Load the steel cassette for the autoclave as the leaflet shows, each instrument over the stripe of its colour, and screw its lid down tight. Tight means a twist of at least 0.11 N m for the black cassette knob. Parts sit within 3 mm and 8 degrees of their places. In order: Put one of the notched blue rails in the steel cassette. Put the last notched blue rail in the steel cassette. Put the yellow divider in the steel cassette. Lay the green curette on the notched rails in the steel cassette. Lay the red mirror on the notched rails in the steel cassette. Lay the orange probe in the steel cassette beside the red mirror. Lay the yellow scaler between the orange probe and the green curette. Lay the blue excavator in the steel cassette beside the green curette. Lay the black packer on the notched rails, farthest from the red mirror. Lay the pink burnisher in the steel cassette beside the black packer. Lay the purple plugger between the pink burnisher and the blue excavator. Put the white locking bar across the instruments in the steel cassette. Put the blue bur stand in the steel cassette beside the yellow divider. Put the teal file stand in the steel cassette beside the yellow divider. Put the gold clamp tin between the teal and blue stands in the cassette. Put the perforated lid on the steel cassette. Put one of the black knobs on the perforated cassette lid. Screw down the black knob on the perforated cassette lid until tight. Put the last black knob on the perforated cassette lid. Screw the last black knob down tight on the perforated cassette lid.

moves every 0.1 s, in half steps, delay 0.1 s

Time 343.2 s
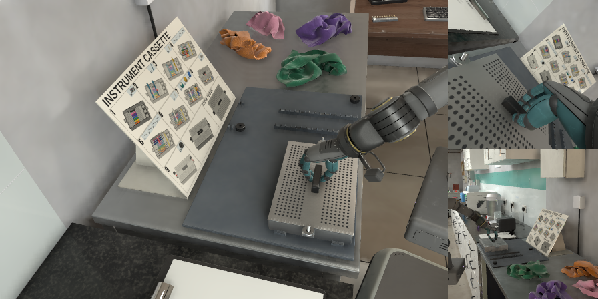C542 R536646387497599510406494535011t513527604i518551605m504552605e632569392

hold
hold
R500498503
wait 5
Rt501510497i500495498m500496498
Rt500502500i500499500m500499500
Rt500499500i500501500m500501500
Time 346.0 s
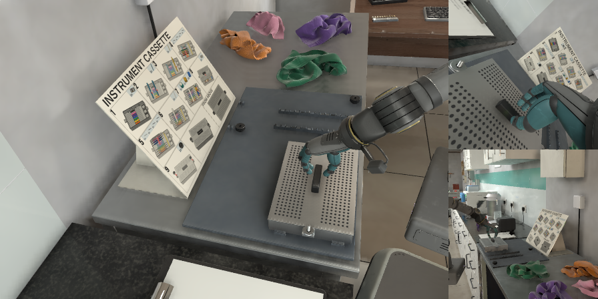C542 R536640386497599510406494534022t513522605i517557605m504556605e635569390

R500498503
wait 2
Rt500498501i500502501m500499499
Rt500490502i499512502m500490492
Rt500479501i497523501m500482478
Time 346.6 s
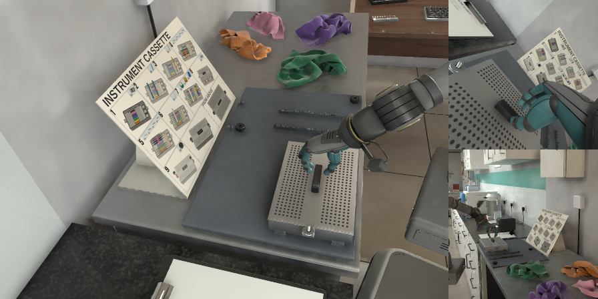C542 R536640387497599510406494535023t513521605i517558606m504555605e635569389

Rt500472499i496527498m501482468
Rt500476497i496520496m501490467
Ri498511497
Rm501499492
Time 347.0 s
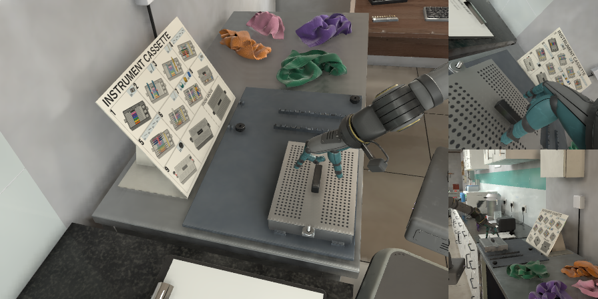C542 R536640387497599510406494535055t513493604i513586605m505536569e635569389

Rm500501497
Rm500501498
R508496519499498498500
R519490541496498498500t500501500i500499500
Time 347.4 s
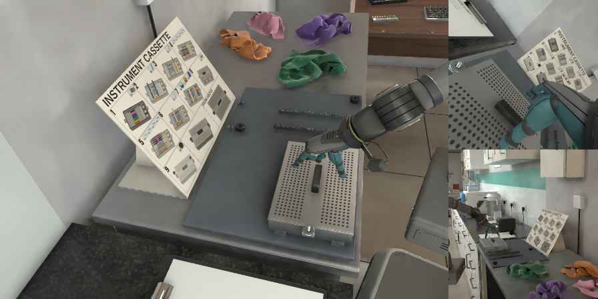C542 R536640387497599510406494534061t512489603i513589604m505537563e635569389

R532488565494498500500t500506501i499494501
R542488580494498500500t500512501i500489501
R547492589494498500500t500515501i500485501
R546494595t500513500i500487500
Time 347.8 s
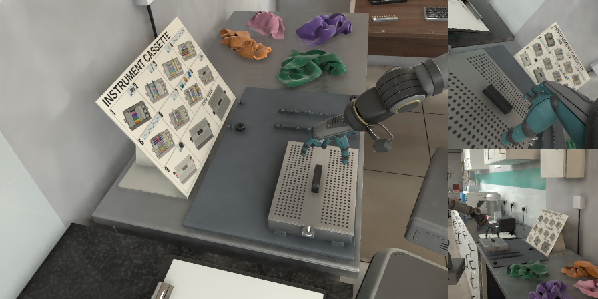C542 R542638397498600508406495533048t513498604i513580605m505537562e642569386

R546498595497498500500t500512500i500488500
R545502593497498500500t500504500i500496500
R545502593t500502500
R546502595t500501500i500499500
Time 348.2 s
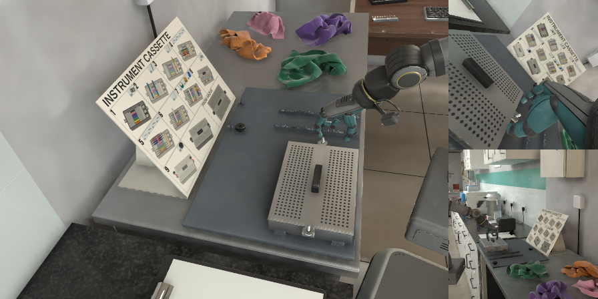C542 R550638413497600505405496532031t513509604i513568605m505537562e649570387

R548498596499498498500t500507500i500492500m500500499
R548498596t501500500i500499500m500499500
R548498593496498498500t500501500i500499500
R548500590t500501500
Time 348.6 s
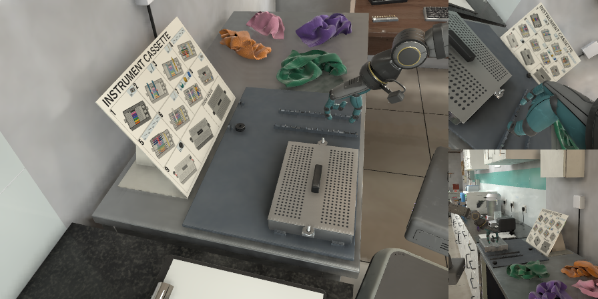C542 R558638428498600504405496531026t513512605i513565605m505536562e653571390

R548502590t500501500
R548502590499500498500m500501500
R548502593499500498500
R548500593499498498500
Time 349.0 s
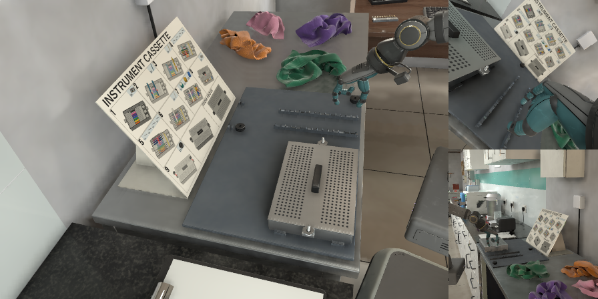C542 R566638443498600502405497531026t513513605i513566605m505536562e654571393

R546502595499498498500
R545502593497498500500
R542512590496498498500
R540522584
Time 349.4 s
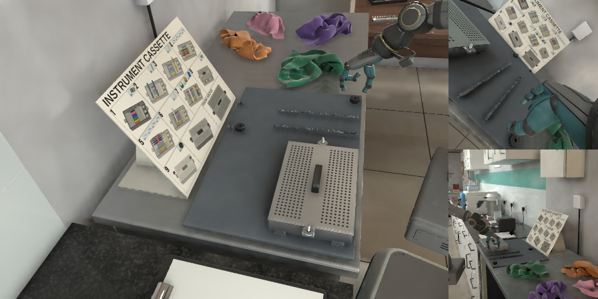C542 R574638459498600500405498530026t513513605i513566605m505537562e652570398

R530538566
R521550543499500498500
R511554522499500498500
R505550509
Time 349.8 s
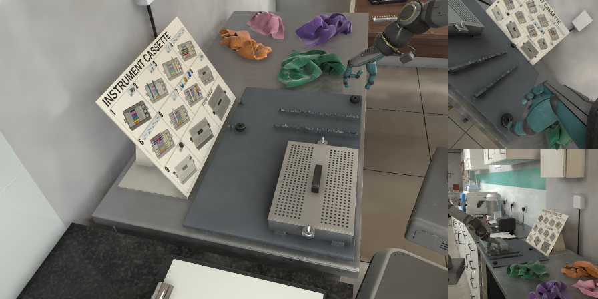C542 R579645469499600498404499529026t513513605i513566605m505537562e644569403

R501534504
hold
hold
R500502500
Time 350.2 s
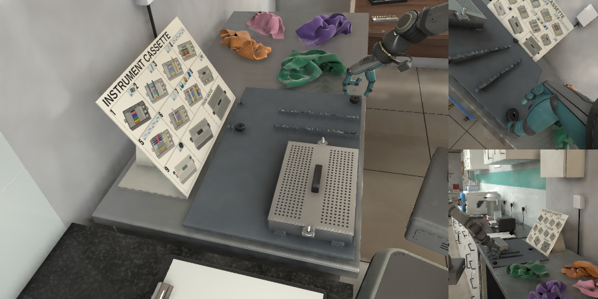C542 R579650470499600498404500529026t513513605i513566605m505537562e640569404

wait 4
R497500500
hold
hold
hold
R498502501
R500506503
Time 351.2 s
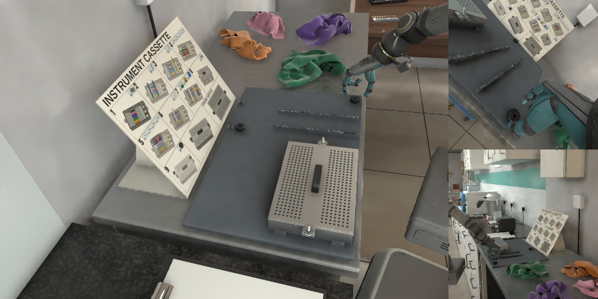C542 R579650470499600498404500529026t513513605i513566605m505537562e640569404

R500508506
R500510506
R498510507
R498512504
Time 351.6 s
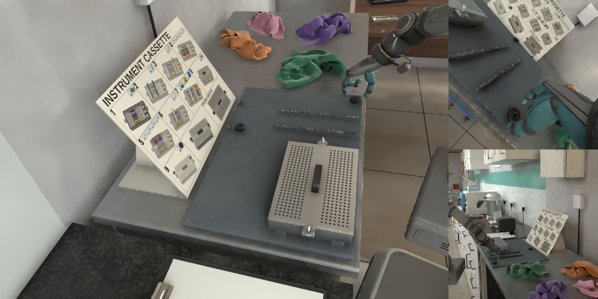C542 R579651470499600498404500529026t513513605i513566605m505537562e638569404

R498514501
R500514500
R500514500
R500512503
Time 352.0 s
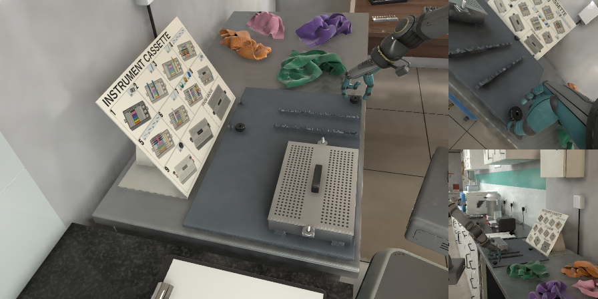C542 R579654470499600498404500529026t513513605i513566605m505537562e635569405

R500512503
hold
hold
hold
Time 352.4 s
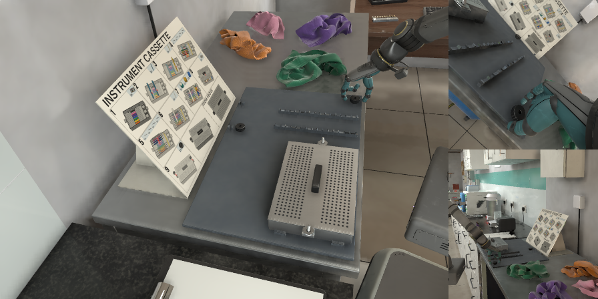C542 R579656471499600498404500529026t513513605i513566605m505537562e633569405

R500502500
R500504500t500503500i500497500
Rt500505500i500495500
Ri500495500
Rt500504500i500495500
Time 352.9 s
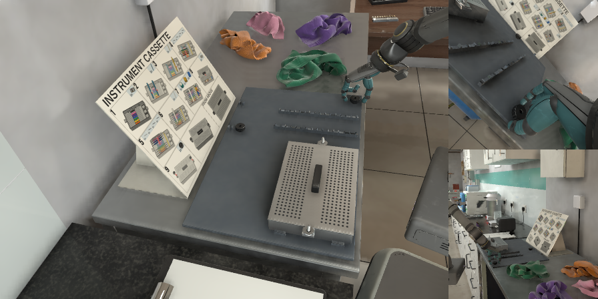C542 R579656471499600498404500529023t513515605i513563605m505537562e633569405

Rt500504500i500495500
Rt500504500i500495500
Rt500504500i500495500
Rt500504500i500495500
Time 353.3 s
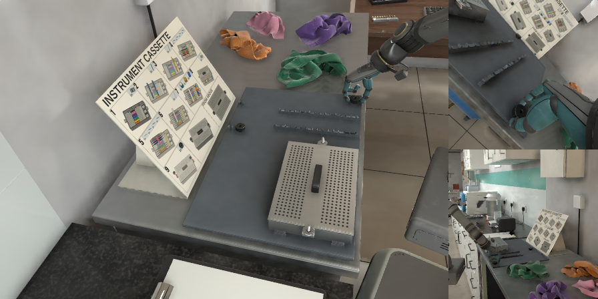C542 R579656471499600498404500529015t513519605i513558605m505537562e633569405

Rt500501500i500498500
Rt500505498i501494498m500500499
Rt500510497i501490497m500500497
Ri501491497
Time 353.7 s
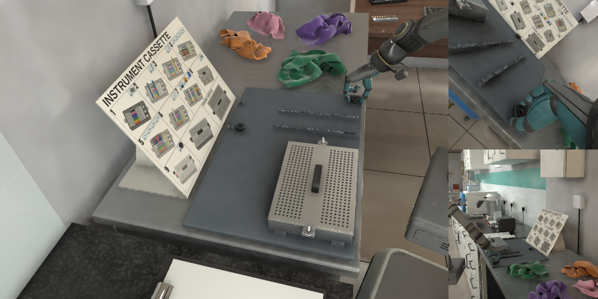C542 R579656471499600498404500529013t513520604i513555605m505537562e633569405

Ri501491498m500500497
Rm500500497
hold
R501494502m500500497
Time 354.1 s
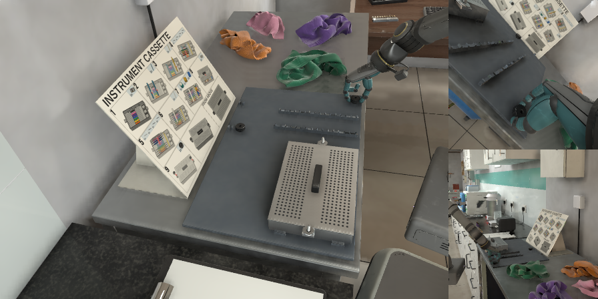C542 R579656471499600498404500529012t513521604i513555605m505537558e633569405

R501486502
R501476502
R500468500t501509498m500500498
R498460501
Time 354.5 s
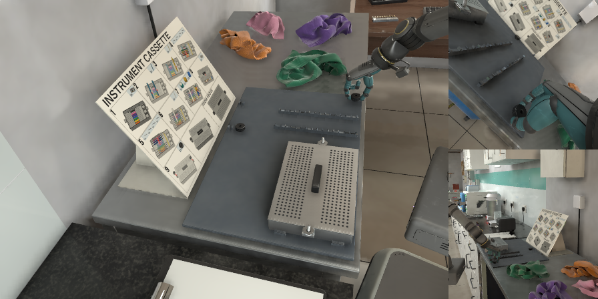C542 R579654471499600498404500529012t513521604i513555605m505537556e635569405

R498456501
R496450495498500501500m500501498
R494442490
R483444477
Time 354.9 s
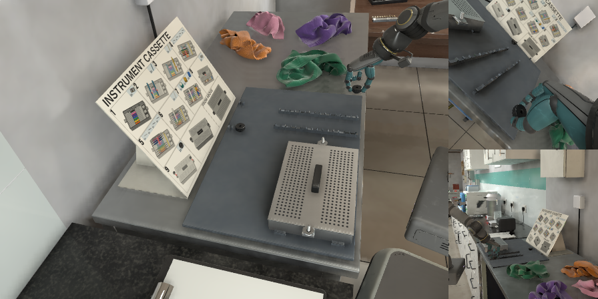C542 R579646470499600498404499529013t513521604i513555605m505538553e641569404

R473456462
R463472447
R458484436
R454494431
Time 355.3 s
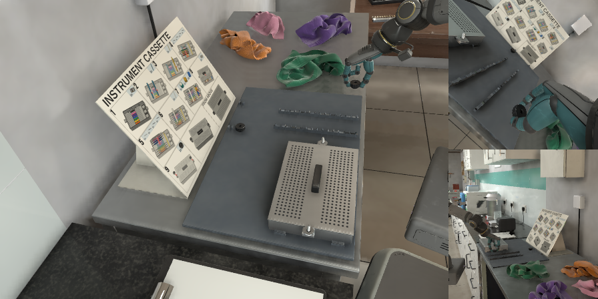C542 R574639463499600498404499529013t513521604i513555605m505538553e647569401

R454498431
R456502433
R457500431
R457500431
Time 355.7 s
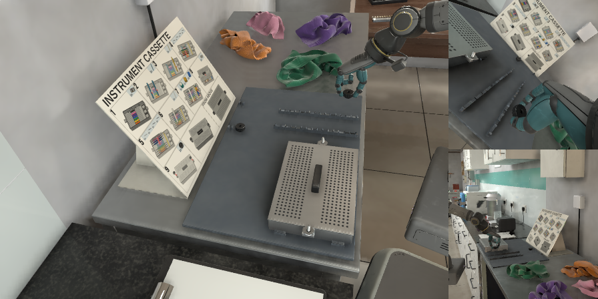C542 R567639451499600498404499529013t513521604i513555605m505538553e650570399

R457500431
R457502434
R456502435
R454500434
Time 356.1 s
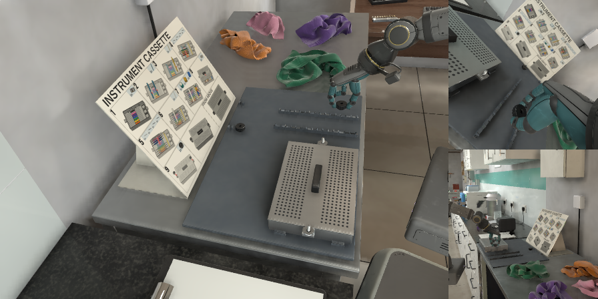C542 R560639440499600498404499529013t513521604i513555605m505538553e650570397

R454500431
R456500430
R454500431
R457504437
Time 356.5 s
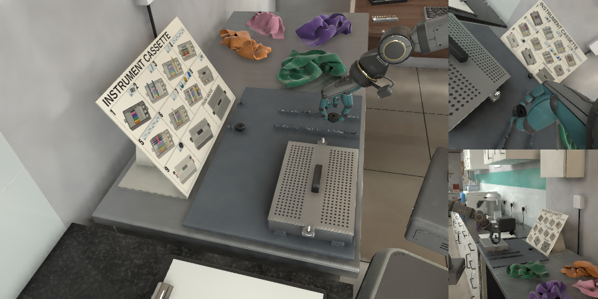C542 R552639428499600498404499529013t513521604i513555605m505538553e648569395

R461512444
R471514459
R482510476
hold
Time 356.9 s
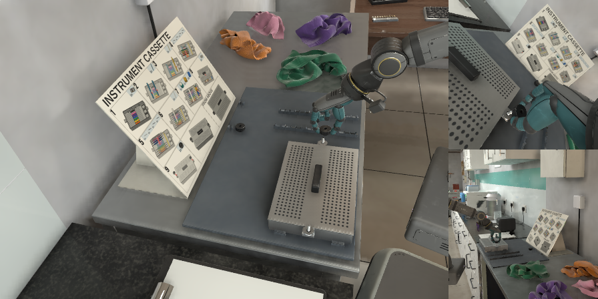C542 R546641419499600498404500529013t513521604i513555605m505538553e644569395

hold
hold
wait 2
Rt502509498i501491497
R501498504
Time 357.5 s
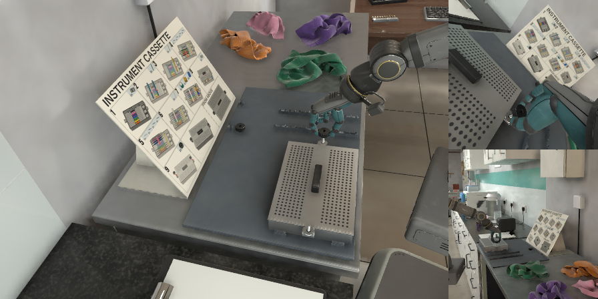C542 R545641418499600498404499529013t513521604i513555605m505538553e643569395

hold
hold
hold
R500500503
R497502503
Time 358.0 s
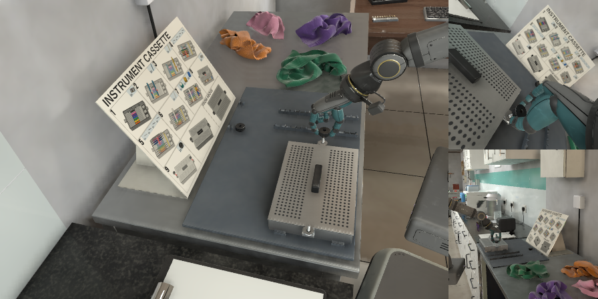C542 R545641418499600498404499529013t514521604i513555605m505538553e643569395

R497506503
R497508503
hold
R500506500
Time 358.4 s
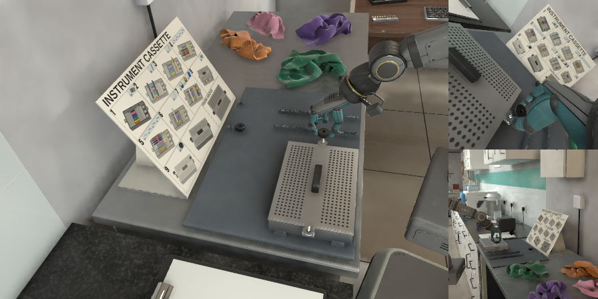C542 R545642418499600498404499529013t514521604i513555605m505538553e642568395

hold
R500504500
R500504503
R500504503
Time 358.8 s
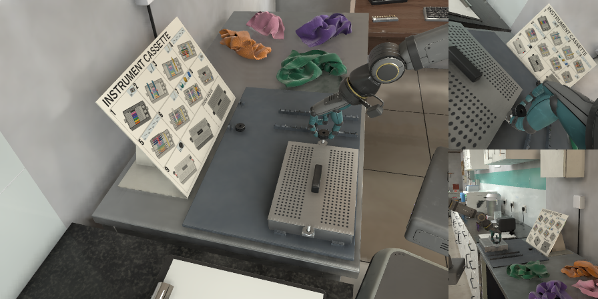C542 R545643418499600498404499529013t514521604i513555605m505538553e642568395

R500504503
R500504503
R500504503
R500504503
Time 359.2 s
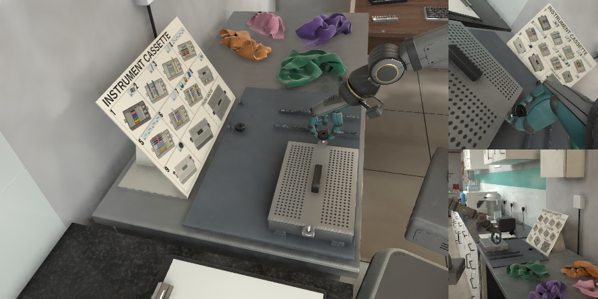C542 R545643418498600498404499529013t514521604i513555605m505538553e642568395

R498504501t500509498
R498504501
R498504501
hold
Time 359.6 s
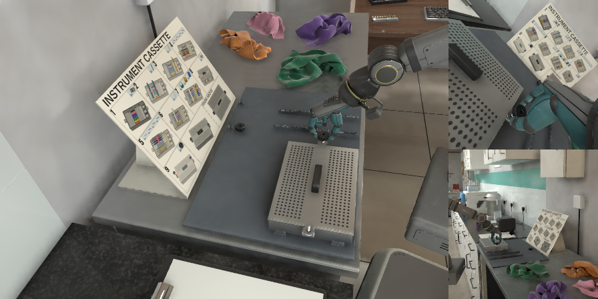C542 R545644418499600498404499529013t514521604i513555605m505538553e641568395

R500502503
hold
hold
hold
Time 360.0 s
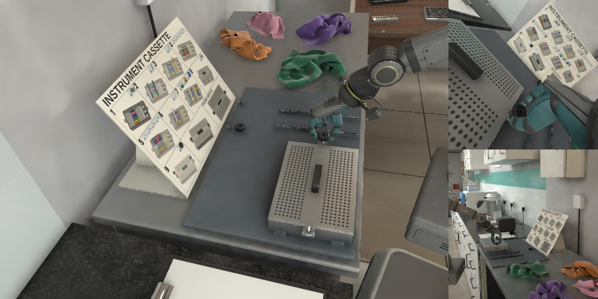C542 R545644418499600498404499529013t514521604i513555605m505538553e641568395

hold
R500502503
R500504503
hold
R500504503
R498504501
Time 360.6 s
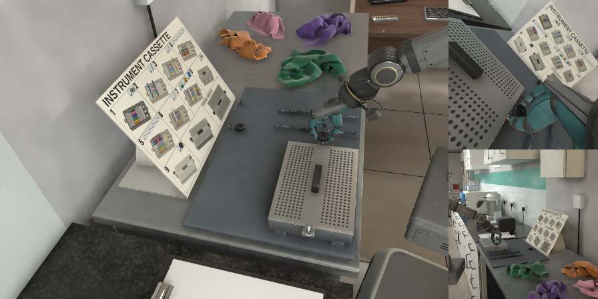C542 R545645419499600498404499529013t514521604i513555605m505538553e641568395

R498504501
R498504501t499509498
R500504503
hold
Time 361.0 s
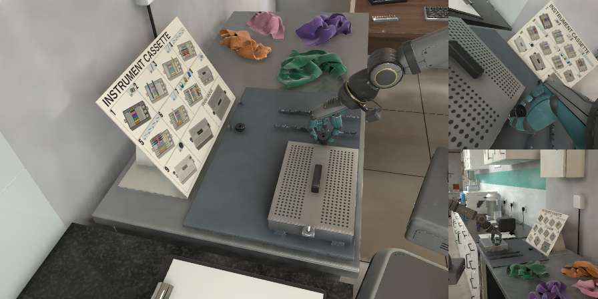C542 R545646418499600498404499529013t513521604i513555605m505538553e641568396

R500504503
hold
R500500503
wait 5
Rt501511498i502490498
Rt500501499i500499499m500500501
Rt500495500i500505500m500500502
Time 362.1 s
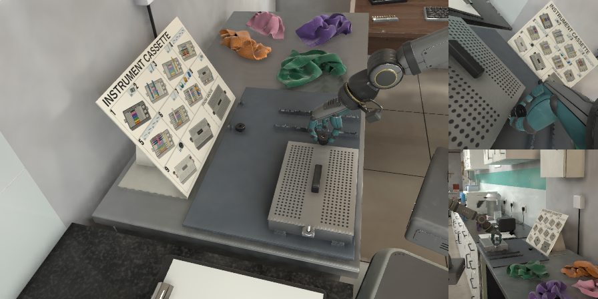C542 R545646418499600498404499529013t514521604i513555605m505538553e641568396

Rt497496500i503504500m500500503
Rt491498500i508502500
Rt486503500i512497500m500500502
Rt486506500i512494500
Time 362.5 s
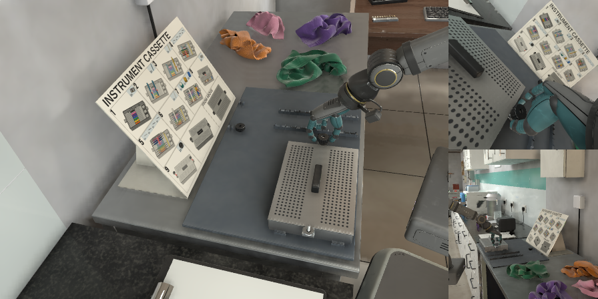C542 R545646419499600498404499529019t508517604i518558605m505538556e640568396

Rt492508500i507493500m500500501
Rt500510500i500491499m500500501
Rt507512499i495489497
Rt509511499i494489497m500500501
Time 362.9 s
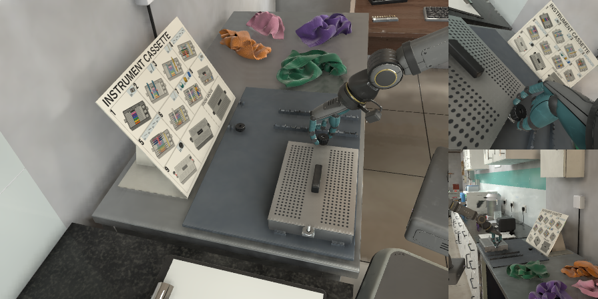C542 R545646419499600498404499529006t499525604i526550605m505538557e640568396

Rt510507500i495492498
Rt510506499i495493497
Rt510506499i494493497
Rt511507498i494493496
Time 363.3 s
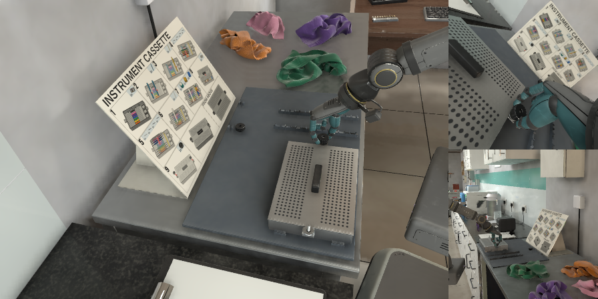C542 R545646419498600498404499529006t501525605i524550605m505538558e641568396

Rt511508498i493493497m500500501
Rt512509498
Ri494492497
Rt510511497
